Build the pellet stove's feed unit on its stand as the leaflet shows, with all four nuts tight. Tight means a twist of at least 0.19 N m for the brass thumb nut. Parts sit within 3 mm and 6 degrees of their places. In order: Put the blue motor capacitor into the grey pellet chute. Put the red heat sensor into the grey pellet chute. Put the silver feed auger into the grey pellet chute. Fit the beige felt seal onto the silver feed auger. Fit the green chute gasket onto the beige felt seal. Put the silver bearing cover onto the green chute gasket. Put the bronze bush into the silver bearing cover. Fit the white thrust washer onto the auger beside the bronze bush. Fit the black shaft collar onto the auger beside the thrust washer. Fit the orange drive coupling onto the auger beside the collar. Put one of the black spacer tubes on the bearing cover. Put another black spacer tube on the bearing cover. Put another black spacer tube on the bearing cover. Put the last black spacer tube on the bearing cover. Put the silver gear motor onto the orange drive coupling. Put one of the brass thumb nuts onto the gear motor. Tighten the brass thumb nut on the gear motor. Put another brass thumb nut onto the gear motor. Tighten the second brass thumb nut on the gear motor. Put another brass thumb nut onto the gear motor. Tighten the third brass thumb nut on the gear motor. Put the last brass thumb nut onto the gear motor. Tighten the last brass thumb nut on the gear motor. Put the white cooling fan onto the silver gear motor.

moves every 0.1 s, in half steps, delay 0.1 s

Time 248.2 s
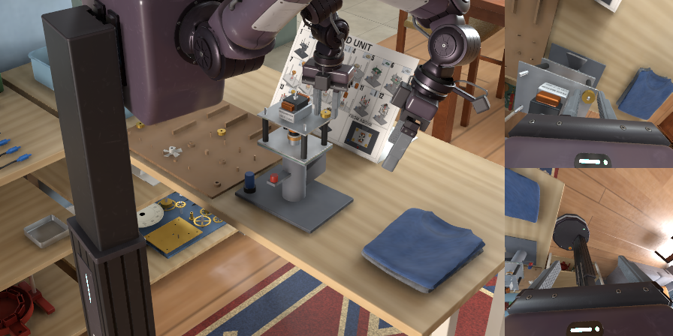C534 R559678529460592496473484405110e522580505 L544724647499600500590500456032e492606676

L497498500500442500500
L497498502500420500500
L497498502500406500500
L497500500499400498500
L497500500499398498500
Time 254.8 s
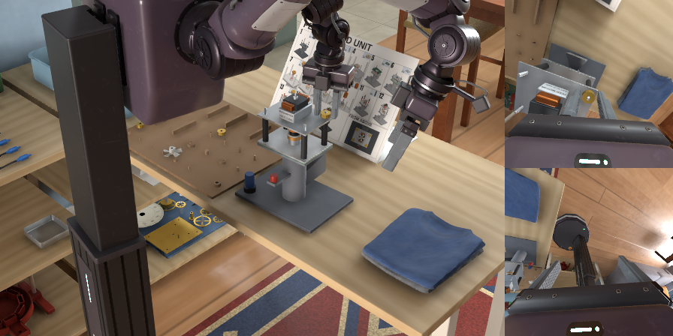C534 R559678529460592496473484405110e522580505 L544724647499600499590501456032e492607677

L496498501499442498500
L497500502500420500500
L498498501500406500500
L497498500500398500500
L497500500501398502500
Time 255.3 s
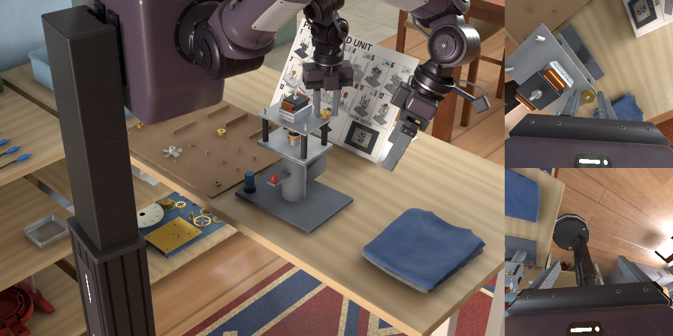C534 R559678529460592496473484405110e522580505 L544724647500600499595500531032e491614683

L497500500500398500500
L496498501502398499500
L497498502500398500500
L498500501500400500500
L497500502500398500500
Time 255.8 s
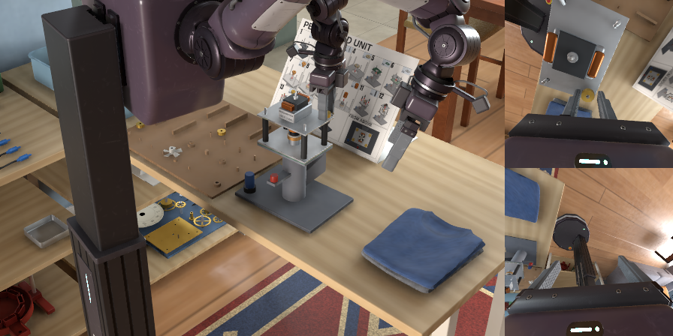C534 R559678529460592496473484405110e522580505 L545724647501600499529500596032e490623687

L496498501500398500500
L497498500500398500500e503518498
L497500500500398500500e504502495
L496500498500398500500
L496498501500398500500e504502495
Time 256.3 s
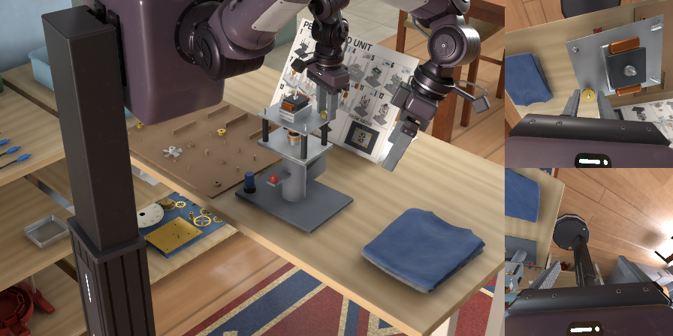C534 R559678529460592496473484405110e522581505 L545724647501600500437500578032e489627689

L497498502500398500500e506490491
L496498501500400500500e504498495
L494500499500398500500e504502495
L497500500500398500500e504502495
L497498500500398500500e504500495
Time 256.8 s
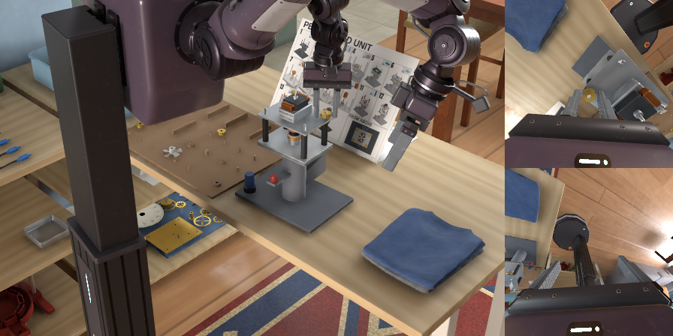C534 R559678529460592496473484405110e522581505 L545724647500600500400500492032e489626688

L497498502500398500500e502504499
L497498502500398500500e502504499
L496498501500398500500e502504499
L497498500500398500500e504496495
L497500500500398500500
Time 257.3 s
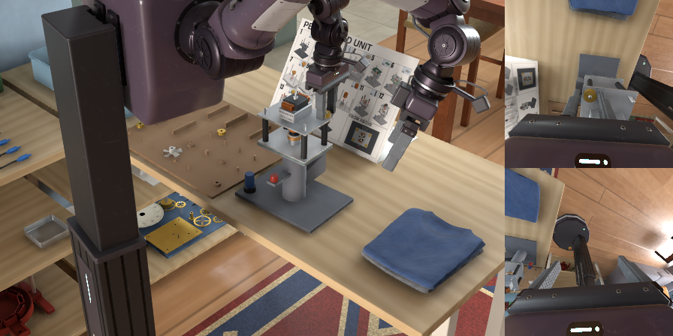C534 R559678529460592496473484405110e522580505 L545724647500600500450500413032e489626688

L497500500500400500500e504502495
L496500501500402500500e504500495
L497496502500414500500
L496498501500436500478
L497500502500488500500
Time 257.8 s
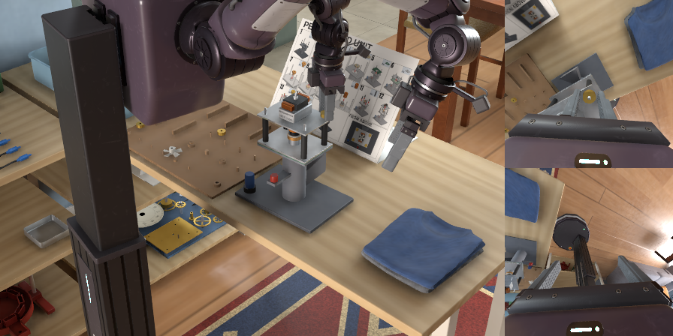C534 R559678529460592496473484405110e522580505 L544724647499600500530500405032e489629689

L497498500500542500500
L497498500500578500500e504474492
L495498504500596500500
L495498504500602500500
L496498505500602500500e505468486
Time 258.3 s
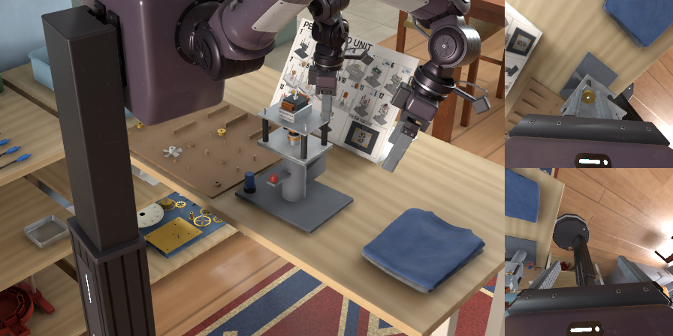C534 R559678529460592496473484405110e522580505 L545724647499600500463500407023e490624687

L496498505502602499500
L498498507502602499500
L498498507502604499500
L498498507502604499500e506468478
L499498508502602499500
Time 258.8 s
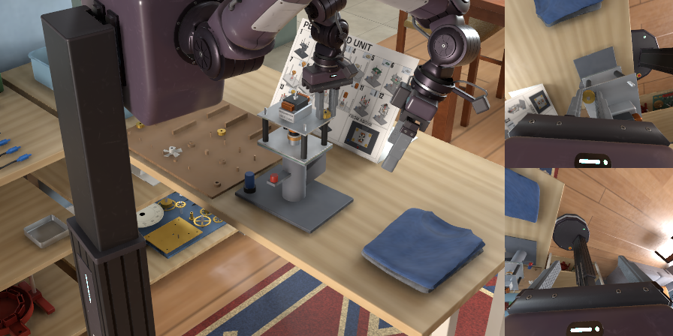C534 R558678529460592496473484405110e522580505 L544724646500600500402500478023e491615683

L500498507502602499500
L500498507502602499500
L500498507502604499500e504482482
L500498507500604497500e502496493
L502498506500602497500e502498496
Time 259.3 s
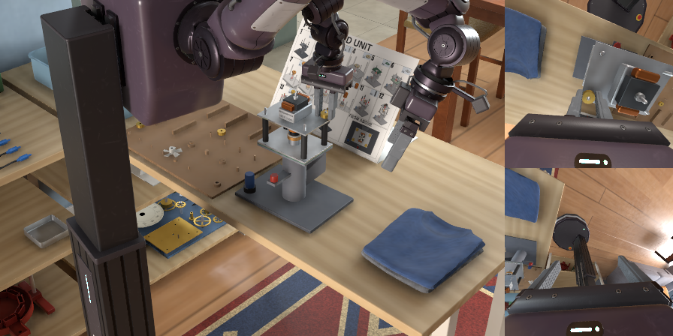C534 R559678529460592496473484405110e522580505 L544724646500600500427500568023e491610679

L502498506500602497500e502500496
L504498505500604497500e502504499
L504498505500604497500e502500496
L502498503500602497500e502498496
L502498503500602497500e501504502
